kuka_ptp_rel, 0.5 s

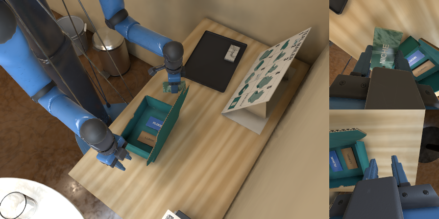R joints 15 -15 128 4 -98 -13, 379 -280 996, 26 0 -97, -1 -100 0, 32. L joints -17 -6 109 0 -104 46, 384 122 932, 0 0 -100, 48 -88 -1, 50. Torso joints 819. Base. Camera 667 -453 1912, -24 41 -88, 90 44 -4

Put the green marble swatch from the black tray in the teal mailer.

R: PTP_REL {A1 0.06, A2 0.09, A3 -0.11, A4 0.03, A5 0.00, A6 -0.05}
L: PTP_REL {A1 -15.52, A2 2.59, A3 -2.98, A4 0.09, A5 0.56, A6 -0.47}
L: GRIP(44.6)
